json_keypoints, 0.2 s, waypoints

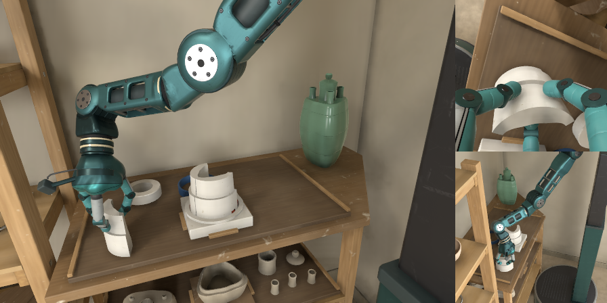R 360 404 93, 16 6 -99, 97 -19 15, 31, tips 0 -22 153, 21 12 152, -21 12 153. Base. Camera -229 316 449, 88 -28 -38, -33 -94 -5
{"arm": {"points": [341.3, 396.9, 211.6, 335.9, 408.8, 89.7, 385.1, 399.1, 97.1], "thumb": [0.0, -22.2, 152.8], "index": [21.3, 12.3, 152.2], "middle": [-20.8, 12.0, 152.7]}, "base": [0.0, 0.0, 0.000]}

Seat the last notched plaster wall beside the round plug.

{"arm": {"points": [340.8, 396.9, 211.3, 343.9, 407.0, 90.6, 376.7, 400.6, 95.7], "thumb": [0.0, -19.7, 152.6], "index": [15.8, 9.4, 151.4], "middle": [-17.0, 10.1, 151.4]}, "base": [0.9, 0.0, 0.000]}
